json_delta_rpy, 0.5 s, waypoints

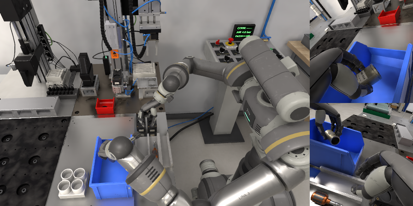R 550 -104 119, 3 47 -88, 100 -9 -1, 19, tips 13 23 104, 20 55 105, 5 56 105, -8 34 55, -18 33 50. L 685 33 109, -13 -16 -98, -79 61 0, 28, tips 12 -18 104, 18 -59 105, 4 -59 105, -11 -59 102, -23 -54 92. Camera 562 535 836, -5 -73 -68, -100 6 0

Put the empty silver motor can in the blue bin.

{"right": {"position": {"x": 10.5, "y": -20.3, "z": 24.9}, "rotation": {"roll": -4.0, "pitch": 0.1, "yaw": -3.3}, "thumb": {"thumb_x": -0.1, "thumb_y": 0.1, "thumb_z": 0.0}, "index": {"index_x": 0.1, "index_y": 0.6, "index_z": 0.0}, "middle": {"middle_x": -0.4, "middle_y": 0.0, "middle_z": -0.1}, "ring": {"ring_x": 0.0, "ring_y": 0.0, "ring_z": 0.1}, "little": {"little_x": 0.3, "little_y": 0.1, "little_z": -0.6}}, "left": {"position": {"x": -0.9, "y": 1.5, "z": -71.2}, "grip": 0.16, "thumb": {"thumb_x": 1.8, "thumb_y": -26.9, "thumb_z": -9.0}, "index": {"index_x": -0.9, "index_y": 14.5, "index_z": -4.1}, "middle": {"middle_x": -0.3, "middle_y": 7.5, "middle_z": -2.0}, "ring": {"ring_x": 0.1, "ring_y": 3.2, "ring_z": -0.6}, "little": {"little_x": -0.1, "little_y": -0.4, "little_z": 0.0}}}
